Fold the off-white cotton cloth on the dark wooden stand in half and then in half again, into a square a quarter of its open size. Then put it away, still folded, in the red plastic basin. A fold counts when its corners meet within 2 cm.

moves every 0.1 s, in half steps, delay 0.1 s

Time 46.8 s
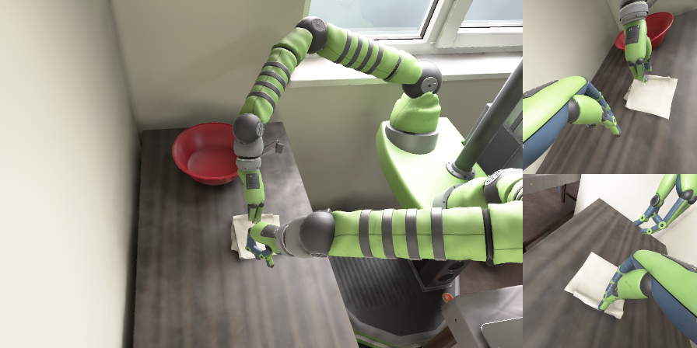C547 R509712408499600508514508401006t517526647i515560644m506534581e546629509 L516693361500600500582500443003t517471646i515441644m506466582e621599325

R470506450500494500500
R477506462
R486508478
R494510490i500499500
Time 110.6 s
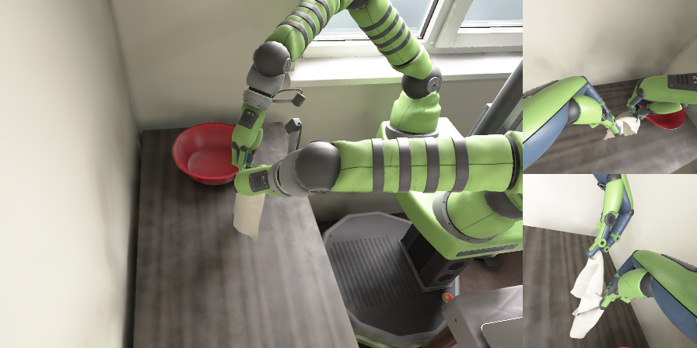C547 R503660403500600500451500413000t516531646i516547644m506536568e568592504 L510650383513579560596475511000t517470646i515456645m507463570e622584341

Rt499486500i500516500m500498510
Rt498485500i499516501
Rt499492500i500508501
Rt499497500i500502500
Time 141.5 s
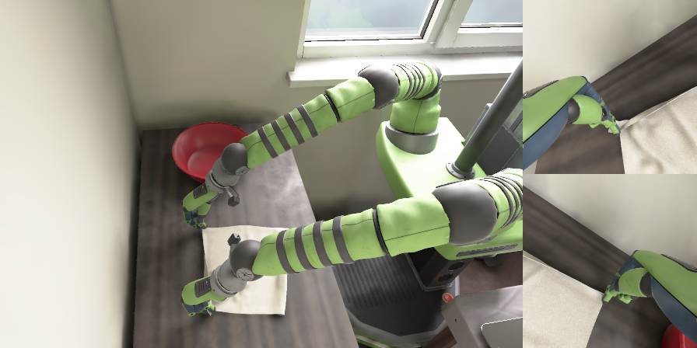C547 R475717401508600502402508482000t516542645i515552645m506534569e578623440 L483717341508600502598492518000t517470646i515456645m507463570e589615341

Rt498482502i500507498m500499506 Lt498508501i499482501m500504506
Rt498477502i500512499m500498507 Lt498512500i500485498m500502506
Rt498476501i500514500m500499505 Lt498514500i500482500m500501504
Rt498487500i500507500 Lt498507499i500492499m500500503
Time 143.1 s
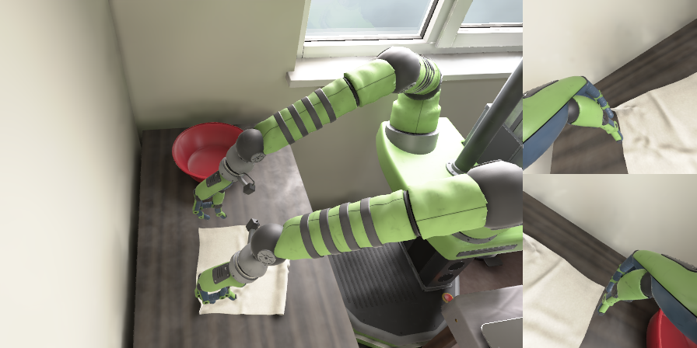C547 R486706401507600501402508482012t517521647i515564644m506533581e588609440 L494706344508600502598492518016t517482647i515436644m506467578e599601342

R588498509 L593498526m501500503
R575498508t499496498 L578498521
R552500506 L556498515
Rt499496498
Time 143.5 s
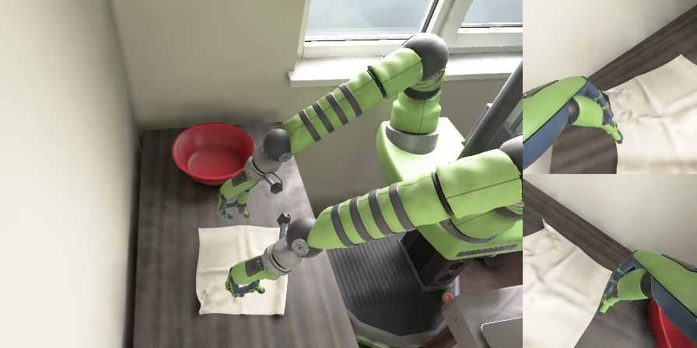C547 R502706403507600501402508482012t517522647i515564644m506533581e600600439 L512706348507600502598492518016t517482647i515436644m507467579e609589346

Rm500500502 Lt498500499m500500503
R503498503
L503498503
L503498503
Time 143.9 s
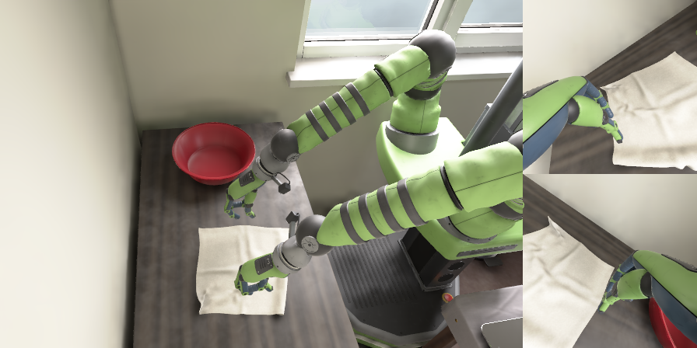C547 R504706403508600502402508482010t517523647i515564644m506533582e601599439 L514706349508600502598492518015t517481647i515436644m506467580e610588347

R503500501500502500500m500501501 L499500503m500500502
R501514493500508500500 L482508499500504500500
R500530485500516500500 L462518492500508500500
R500540480500520500500 L441528488500512500500m500500502
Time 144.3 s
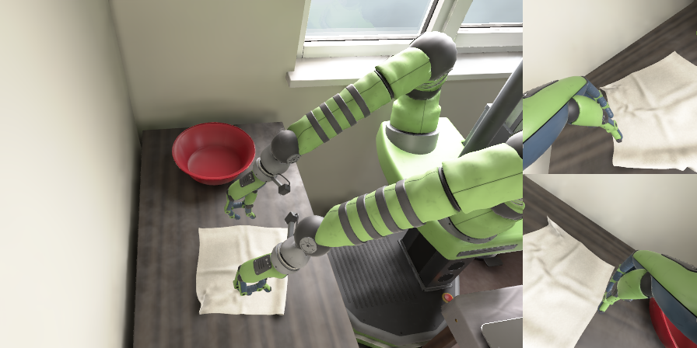C547 R504708402508600501401508486010t517524647i515564644m506534582e602602437 L511707349508600502598492516014t517480647i515436644m506466580e608591345

R501540482500522500500 L428534484500516500500
R502526488 L425536486498516501500t499502499
L427534487499516503500
L438530491m500500502
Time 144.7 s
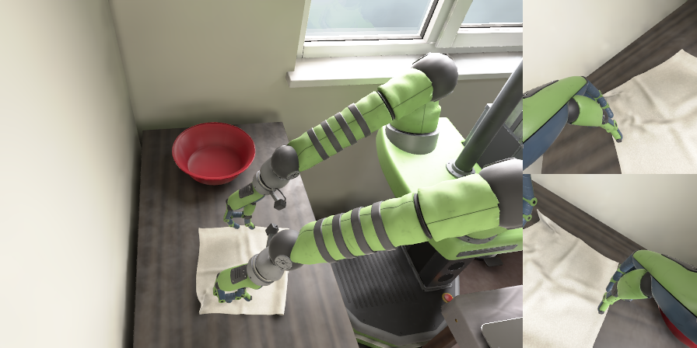C547 R504714399508600501400508495010t517524647i515564644m506534582e604608431 L500713346509600501599491508014t517480647i515436644m506466580e601600340

L448526494501506502500
L456520494
L462514497e475546491
L464508498t499503498
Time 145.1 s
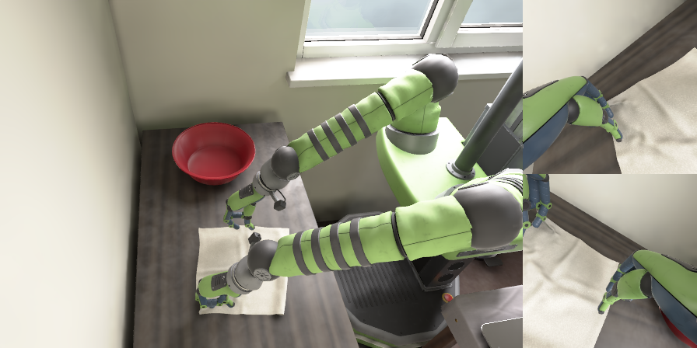C547 R504714399508600501400508495010t517524647i515564644m506534582e604609431 L491717344508600501600492504014t517480647i515436644m506466581e595611337

L465504499t499503499
L465500499
L467498499t498504499m500500501
L478498500
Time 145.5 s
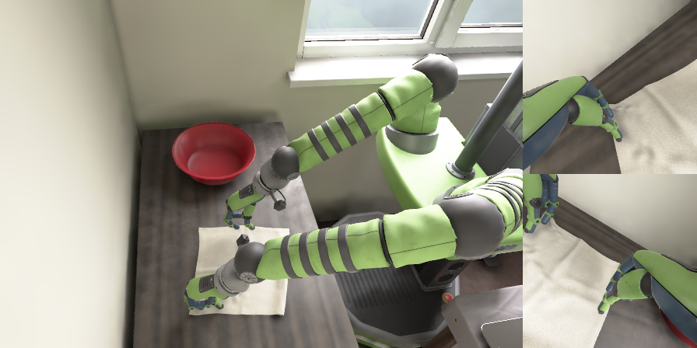C547 R504714399508600501400508495010t517524647i515564644m506534582e604609431 L485718344508600501600492504014t517479647i515436644m506466581e591617337

Lt498503500m501500500
hold
L501498502
hold
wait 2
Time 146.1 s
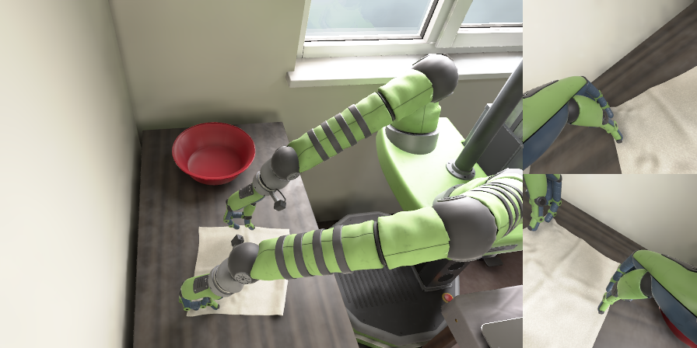C547 R504714399508600501400508495010t517524647i515564644m506534582e604609431 L482719343508600501600492505015t517481647i515436643m506467581e589619337

L502500504
L502502504
L503504501
L503504501
Li500500501
Lt497501500
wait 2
L503484503499500498500t496501500
L506470504
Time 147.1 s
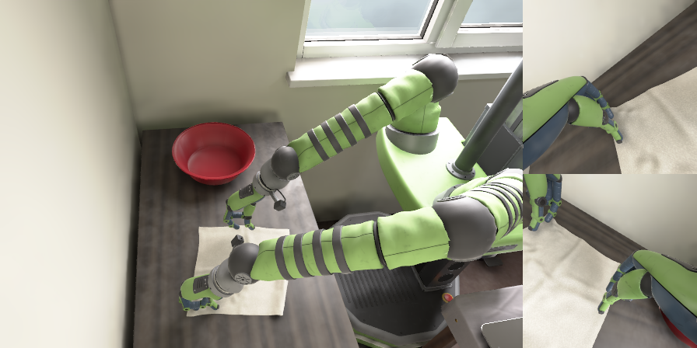C547 R504714399508600501400508495010t517524647i515564644m506534582e604609431 L482719343508600501600492505015t517482647i515437644m506467581e589619337

L519460505t497501499
L538462508499500498500t498501500
L561474511
L580488514
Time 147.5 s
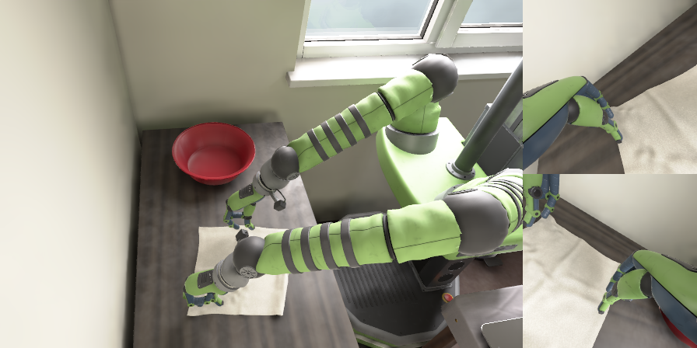C547 R504714399508600501400508495010t517524647i515564644m506534582e604609431 L486713344508600500600492505015t516481647i515436644m506467581e592615337

L589498515t498501500
L591500516
L580502514t498502499m500499501
L564500512
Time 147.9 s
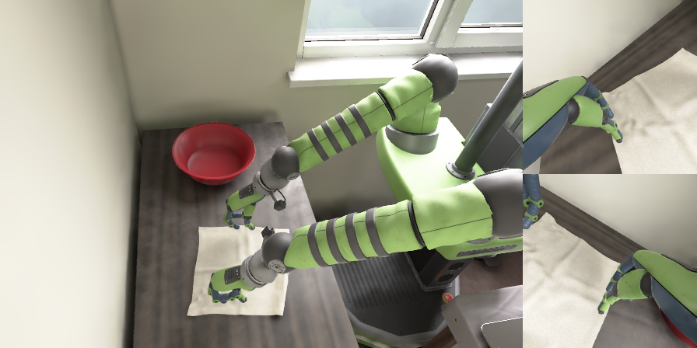C547 R504714399508600501400508495010t517524647i515564644m506534582e604609431 L501713346508600500600492505014t517481647i515436644m506467581e600604338

L538500508t499501499
hold
hold
Rt499494499 Lm500500501
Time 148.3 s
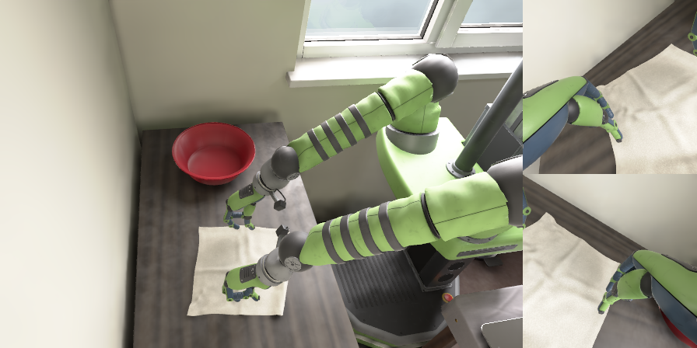C547 R504714399508600501400508495011t517523647i515564644m506534582e604609431 L507713347509600500600491505014t517480647i515436644m506466581e604598340

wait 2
R502504504500502500500 L500504500498502501500t499503499
R505514507500506500500 L495514498498506501500
R505524507500508500500 L492524497500508500500
R504528505 L495532498
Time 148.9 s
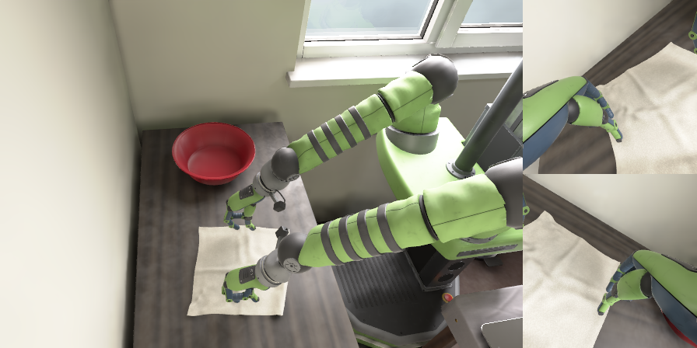C547 R505716399508600501400508498012t517521647i515564644m506534582e604610430 L506716347509600500600491502014t517480647i515436644m506466581e603600339

R502526504 L497528499
R502518504 L501520502t499503498
R502510504 L502510504t499503499
R503508503m501500500
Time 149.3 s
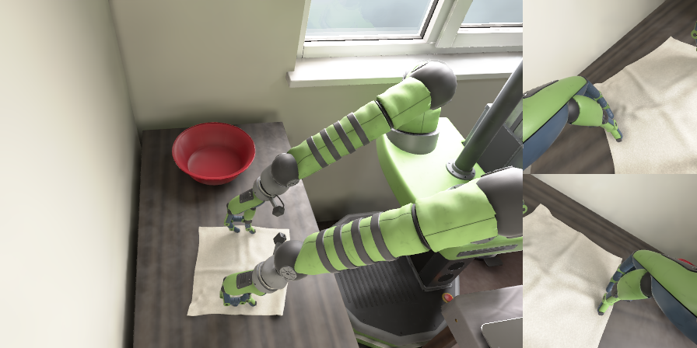C547 R505719400508600500400508499012t517521647i515563643m506534582e604612429 L505719347508600500600492501012t517479647i515438643m506466581e601602338

R503506503t498496499 L505506502t498504499
Rt498495499 L505504502i500497501
Rt497495499 Lt497504499
Rt497495500m500500499 Lt497505500m501500500
Rt496494500i499502501 Lt497505500i500497501
L503504503t497504500i500496501
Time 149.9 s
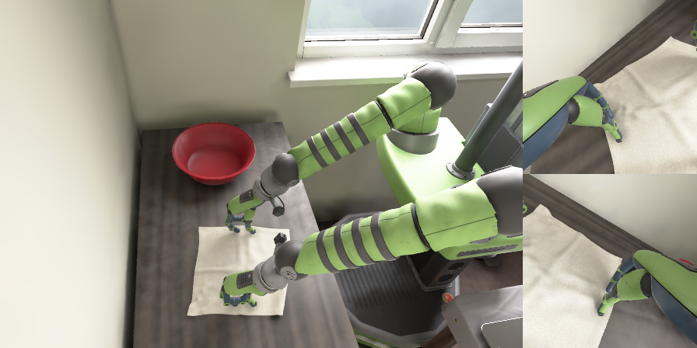C547 R504719400507600500400507499014t516519647i515563643m506533582e604613429 L505719346508600500600492501015t516482647i515438643m506467581e601602338

R503504503 Lt498501500
Lm500499500
Rt498500499i500499501 Lt498498500i500500501
Rt499503500i500497501 Lt499496500i500503501
Rt499504500i500496501 L503502503t499496500
R505504502t499505500i500495500 Lt499496500i500504501
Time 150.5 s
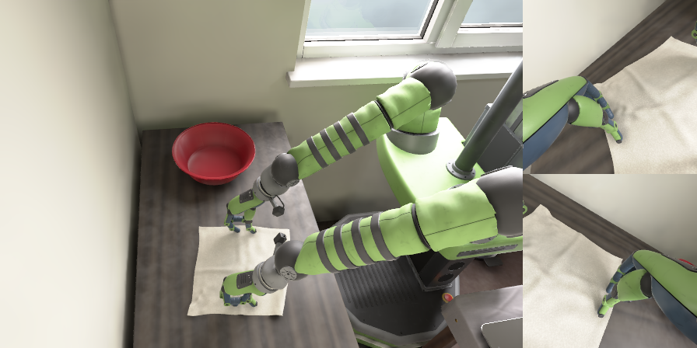C547 R504719400508600500400508499012t516520647i515561644m506533581e603612429 L505719347508600500600492501012t516480647i515439644m506467581e601602338

Rt499504500i500495500 Lt499496499i500505500
Rt499504500i500495500 L505504502t499496500i500505500
Rt499505499i500496500 Lt499495500i500505500
Ri500496500 Lt499495499i500504500
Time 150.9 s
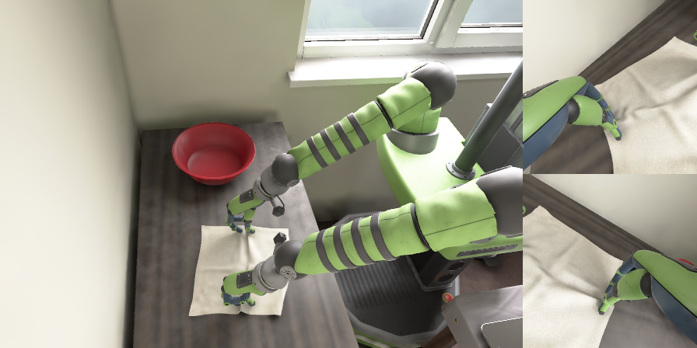C547 R505719400508600500400508499006t516523647i515555644m506533581e604613429 L505719347508600500600492501006t516476647i515444644m506466581e601602338

Rt499505500i500496501 Li500504500
R502502504t499505499i500496500 Lt499495499i500504500
Ri500495500 Lt498495499i499504500
Rt499505500i500495500 Lt498495499i499504500
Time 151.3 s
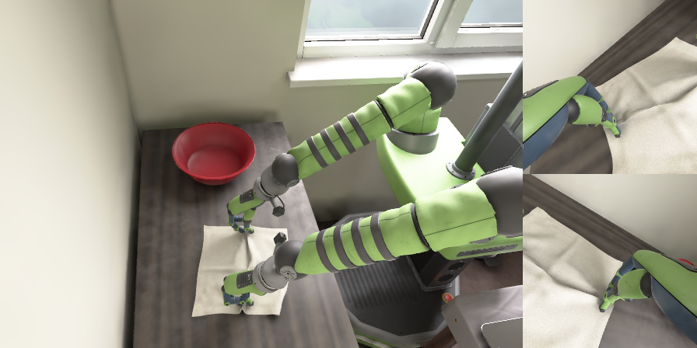C547 R505719400508600500400508499000t516527646i515550644m506534581e603612429 L505719347509600500600491501000t517472646i516449644m506466581e601602338

Rt499505499i500495500 Lt499495499i500504500
Ri500495500 Lt499495499i500505500
Ri500495500 Lt499500500i500503500
R503504501t499505500i501495498 L504504500t499493500i501507497m500501499
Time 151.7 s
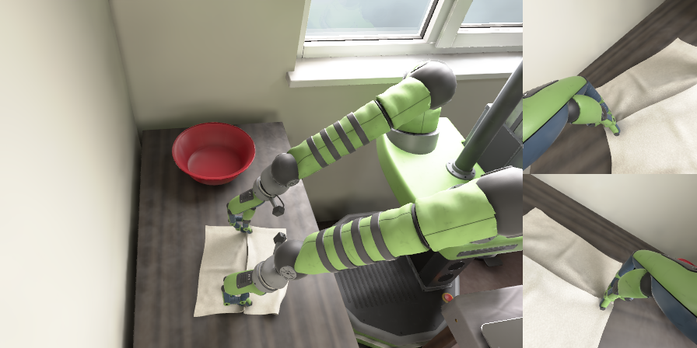C547 R505719400508600500400508499000t516531646i515545645m506534581e603612429 L505719347509600500600491501000t516469646i515452644m506465581e601602338

Rt499513499i502488494m500499497 Lt500484499i503513494m500500496
R503504503t500521498i503482490m500500496 Lt500478498i503518491
R503502503t500522498i503482491m500500496 Lm500500496
Rm500500496 Lm500500496
Rm500500496
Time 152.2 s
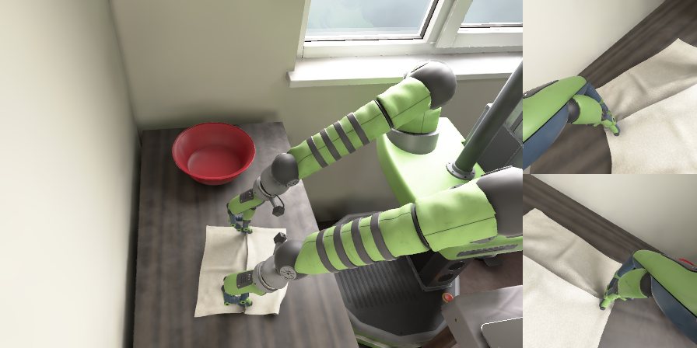C547 R505719400508600500400508499000t516531646i516542643m506535578e603612429 L505719347509600500600491501000t516469646i514453644m506465578e601602338

Lm500500496
Rm500500496 L504502500
Lm500500496
hold
Rm501500496
L503504501m500500496
hold
R503504501m500500496
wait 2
R503500503 L504500500m501500496
R510482502 L511482500
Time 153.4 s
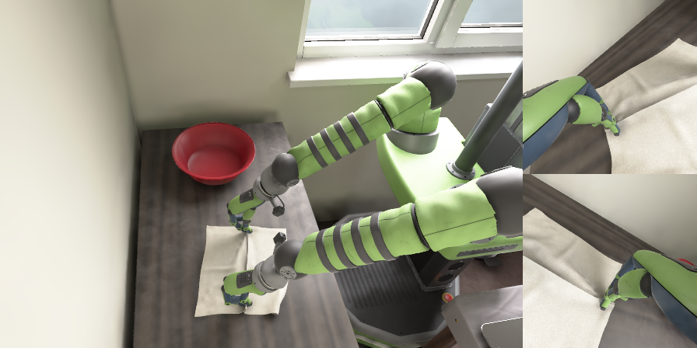C547 R505719400508600500400508499000t516531646i515542643m506536576e603612429 L505719347509600500600491501000t516469646i515453644m506464576e601602338

R519460503 L520460500
R527440502 L529438501499500503500m500500496
R536428502 L536428502
R546426502 L546426502
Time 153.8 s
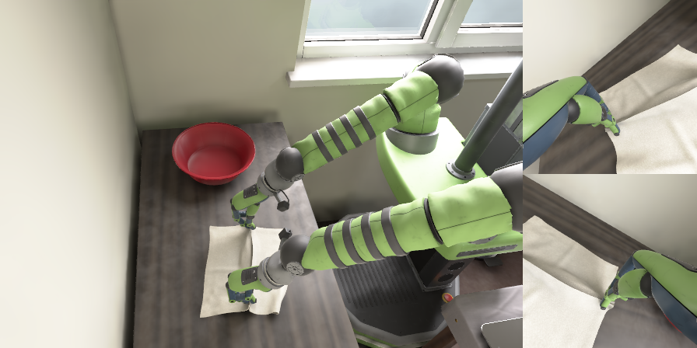C547 R508711400508600500400508499000t516531646i515542644m506536576e608607430 L509711347508600500600492501000t516469646i515453644m506464575e607597338

R558424504 L557424502
R571424503 L572424500
R578422504 L579424502
R584424504 L583424502
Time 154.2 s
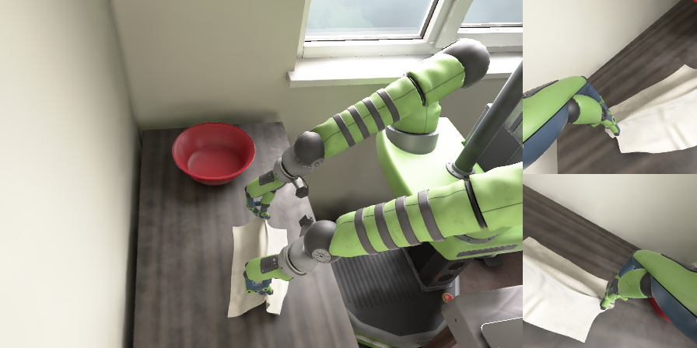C547 R518700400508600500400508499000t516531646i515542644m506536576e617600432 L518700346507600500600493501000t516469646i515453644m506464575e616589338

R582426505 L583426502
R573436504 L572436502
R558448504 L559448501
R536468504 L536468502
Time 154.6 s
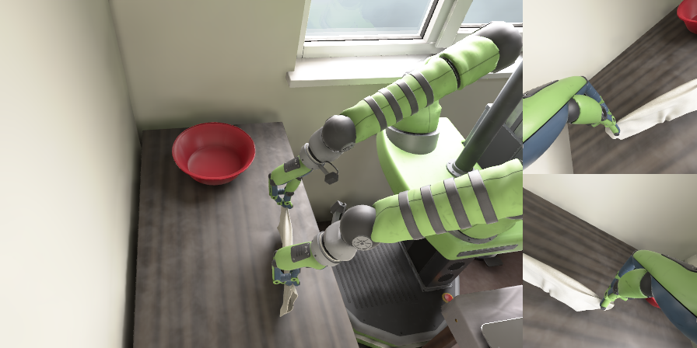C547 R532687400508600500400508499000t516531646i515542644m506536576e633590437 L533687346507600499600493501000t516469646i515453644m506464575e634578341

hold
hold
hold
hold
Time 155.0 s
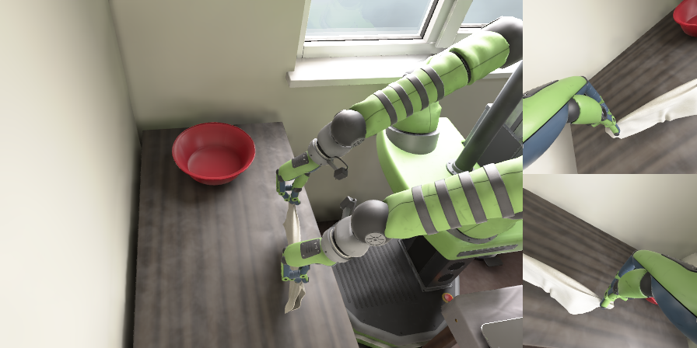C547 R534685400508600500400508499000t516531646i515542644m506536576e635589438 L535685346508600500600492501000t516469646i515453644m506464575e637577342

hold
hold
hold
hold
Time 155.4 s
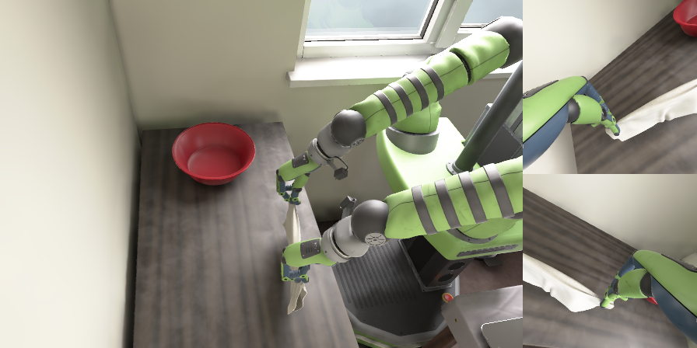C547 R534685400508600500400508499000t516531646i515542644m506536576e636589438 L535685346508600500600492501000t516469646i515453644m506464575e637577342

hold
hold
hold
hold
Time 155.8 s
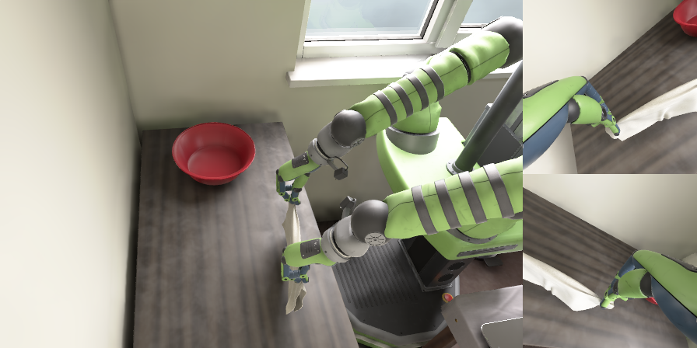C547 R534685400508600500400508499000t516531646i515542644m506536576e636589438 L535685346508600500600492501000t516469646i515453644m506464575e637577342

hold
hold
hold
hold
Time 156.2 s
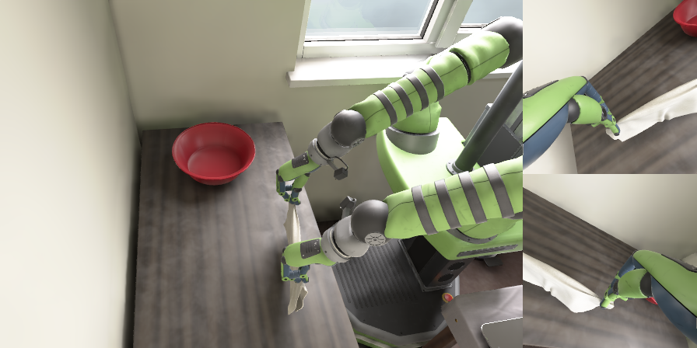C547 R534685400508600500400508499000t516531646i515542644m506536576e636589438 L535685346508600500600492501000t516469646i515453644m506464575e637577342

hold
hold
Lm500500496
hold
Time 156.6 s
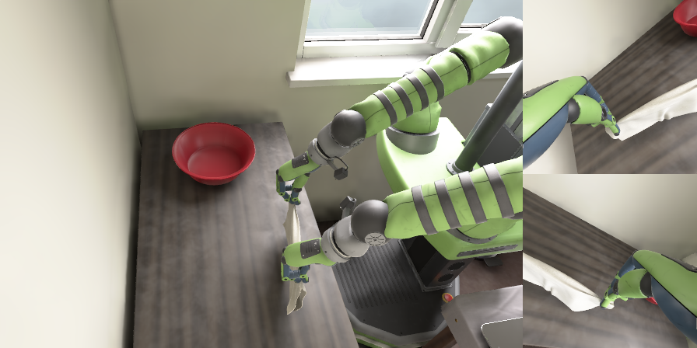C547 R534685400508600500400508499000t516531646i515542644m506536576e636589438 L535685346508600500600492501000t516469646i515453644m506464575e637577342

hold
hold
Lm501500496
hold
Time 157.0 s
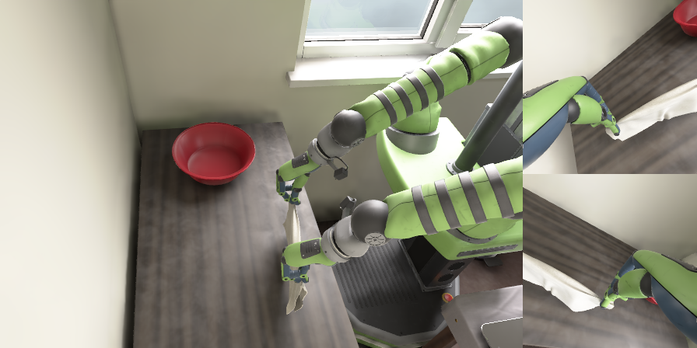C547 R534685400508600500400508499000t516531646i515542644m506536576e636589438 L535685346508600500600492501000t516469646i515453644m506464574e637577342

hold
hold
hold
hold
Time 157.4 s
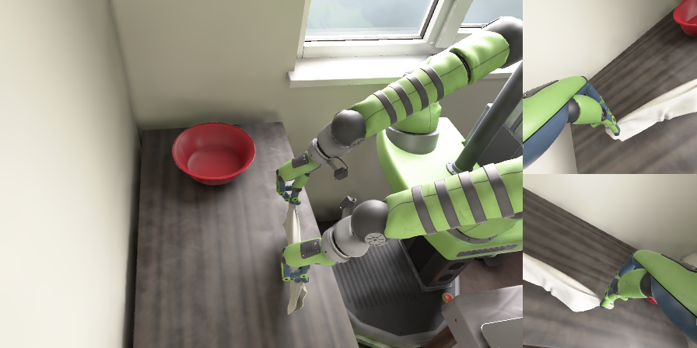C547 R534685400508600500400508499000t516531646i515542644m506536576e636589438 L535685346508600500600492501000t516469646i515453644m507464574e637577342

hold
hold
hold
hold
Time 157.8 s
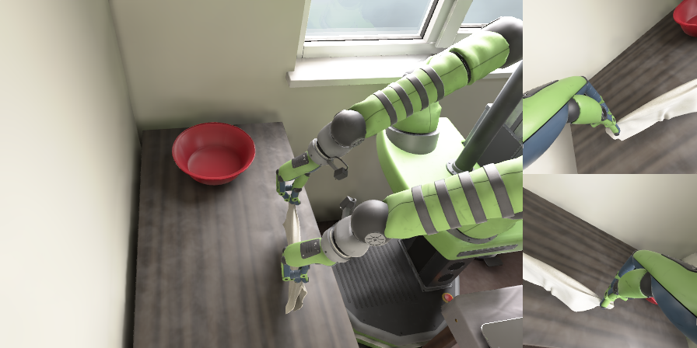C547 R534685400508600500400508499000t516531646i515542644m506536576e636589438 L535685346508600500600492501000t516469646i515453644m507464574e637577342

hold
hold
hold
hold
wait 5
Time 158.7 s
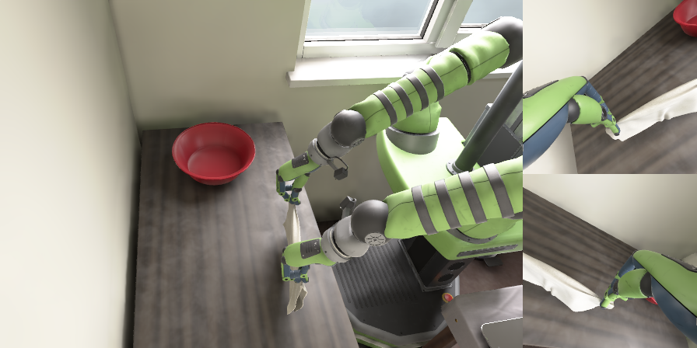C547 R534685400508600500400508499000t516531646i515542644m506536576e636589438 L535685346508600500600492501000t516469646i515453644m507464574e637577342

hold
hold
hold
hold
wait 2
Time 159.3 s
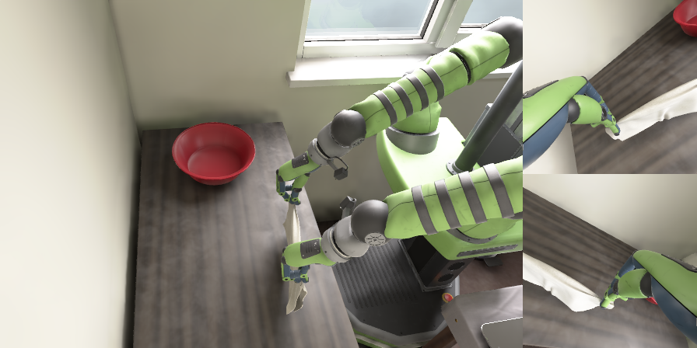C547 R534685400508600500400508499000t516531646i515542644m506536576e636589438 L535685346508600500600492501000t516469646i515453644m507464574e637577342

hold
hold
hold
hold
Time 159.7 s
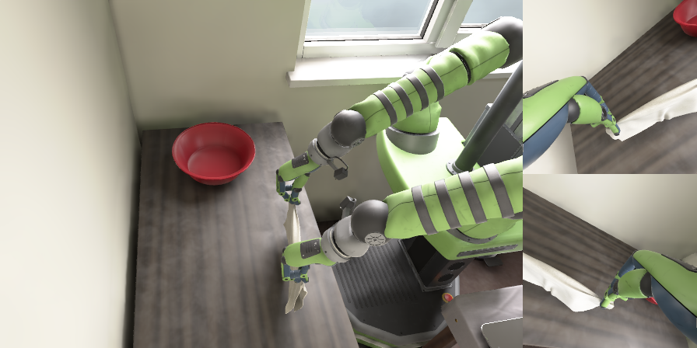C547 R534685400508600500400508499000t516531646i515542644m506536576e636589438 L535685346508600500600492501000t516469646i515453644m507464574e637577342

hold
hold
hold
hold
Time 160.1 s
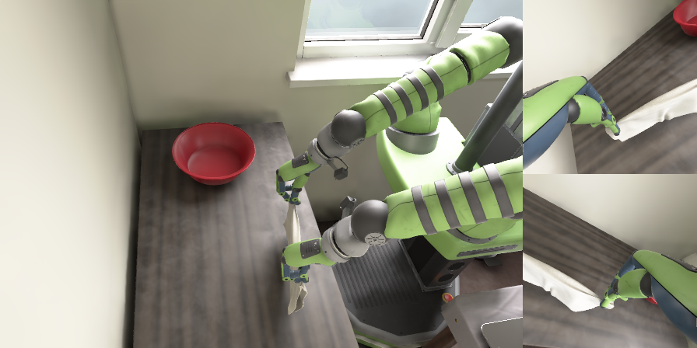C547 R534685400508600500400508499000t516531646i515542644m506536576e636589438 L535685346508600500600492501000t516469646i515453644m507464574e637577342

hold
hold
hold
hold
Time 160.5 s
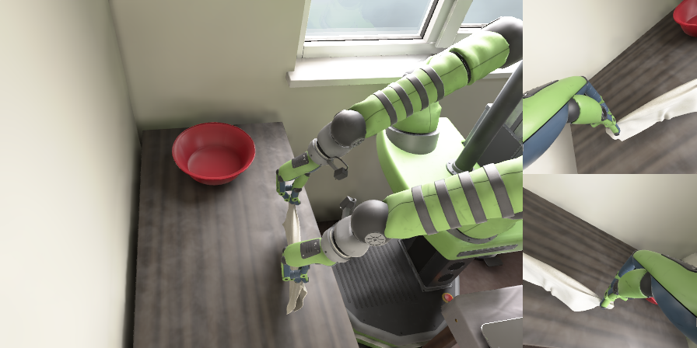C547 R534685400508600500400508499000t516531646i515542644m506536576e636589438 L535685346508600500600492501000t516469646i515453644m507464574e637577342

hold
hold
hold
hold
